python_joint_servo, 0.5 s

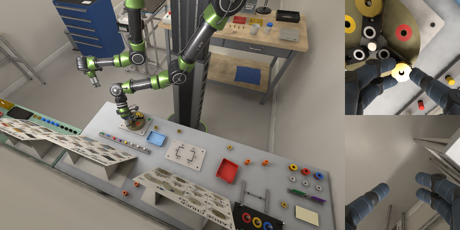R joints 52 1 92 -39 -85 -101, 276 -579 962, -1 0 -100, 64 77 0, 34, tips 0 -26 146, 12 25 147, -12 25 146. L joints -55 22 61 -40 -88 -81, 428 -153 941, 0 0 -100, 75 66 0, 14, tips 0 17 145, 12 -16 146, -12 -12 145. Torso joints 838. Base. Camera 762 405 1808, -48 -32 -81, -50 86 -4
right.servo_j([0.899, 0.012, 1.614, -0.686, -1.485, -1.768])
right.gripper.move(0.034)
right.move_thumb(0.000, -0.026, 0.146)
right.move_index(0.012, 0.025, 0.147)
right.move_middle(-0.012, 0.025, 0.146)
left.servo_j([-0.959, 0.384, 1.057, -0.691, -1.538, -1.405])
left.gripper.move(0.014)
left.move_thumb(0.000, 0.017, 0.145)
left.move_index(0.012, -0.016, 0.146)
left.move_middle(-0.012, -0.012, 0.145)
torso.move(0.838)
base.move(0.000, 0.000, 0.000)

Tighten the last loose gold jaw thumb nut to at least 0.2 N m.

right.move_thumb(0.000, -0.027, 0.146)
right.move_index(0.012, 0.025, 0.146)
right.move_middle(-0.012, 0.024, 0.146)
left.servo_j([-0.959, 0.382, 1.058, -0.691, -1.537, -1.408])
left.gripper.move(0.025)
left.move_thumb(0.000, 0.022, 0.145)
left.move_index(0.012, -0.021, 0.147)
left.move_middle(-0.012, -0.018, 0.145)
